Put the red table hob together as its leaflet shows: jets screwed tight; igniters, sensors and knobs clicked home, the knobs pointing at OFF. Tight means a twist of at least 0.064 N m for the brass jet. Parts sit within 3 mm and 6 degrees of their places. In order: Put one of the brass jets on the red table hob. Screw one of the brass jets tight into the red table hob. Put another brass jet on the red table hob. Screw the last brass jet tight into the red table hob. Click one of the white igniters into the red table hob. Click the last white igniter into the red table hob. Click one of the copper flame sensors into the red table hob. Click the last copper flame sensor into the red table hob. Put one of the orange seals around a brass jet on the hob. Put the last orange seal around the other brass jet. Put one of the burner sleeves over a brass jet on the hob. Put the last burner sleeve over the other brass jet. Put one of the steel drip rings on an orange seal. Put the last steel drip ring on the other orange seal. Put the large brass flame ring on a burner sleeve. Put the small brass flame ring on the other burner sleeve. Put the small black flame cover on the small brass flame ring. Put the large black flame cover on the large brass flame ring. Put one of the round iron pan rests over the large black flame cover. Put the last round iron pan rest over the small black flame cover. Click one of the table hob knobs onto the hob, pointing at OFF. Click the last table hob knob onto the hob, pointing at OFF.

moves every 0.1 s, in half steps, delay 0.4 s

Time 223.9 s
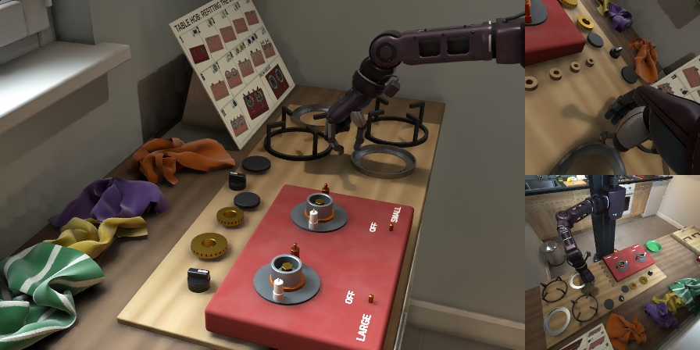C529 R543629511521598498402521507019t513524604i520555605m505555605r492534555l482533550e615569483

R502500501
hold
R503498499500500500500
hold
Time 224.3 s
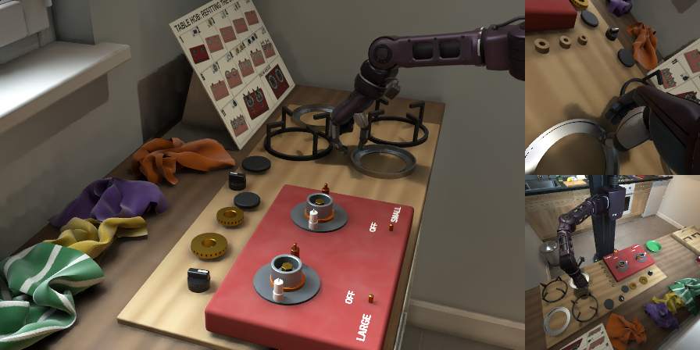C529 R545634519523597499403523507019t513523604i520555605m505555605r492534555l482533550e611572482

hold
R499508496
R497518497
R497522497
R499520497
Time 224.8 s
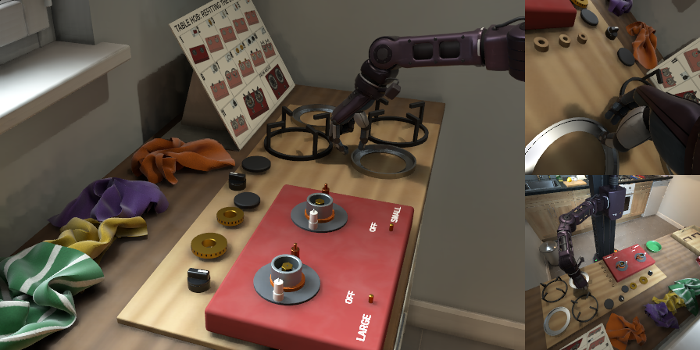C529 R546634519523597499403523507019t513523604i520555605m505555605r492534555l482533550e611572482

R501516496
R501510498
R501506498
hold
